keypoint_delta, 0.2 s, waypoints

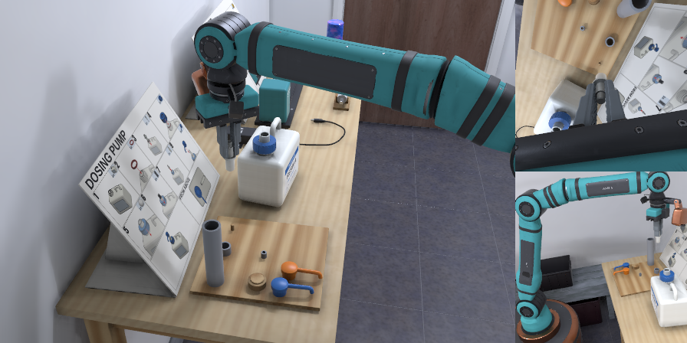R -60 567 895, 0 100 0, -89 0 -45, 12. Camera 815, 0 57 82, 100 1 0

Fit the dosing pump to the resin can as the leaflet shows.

R517494539490501495512501506
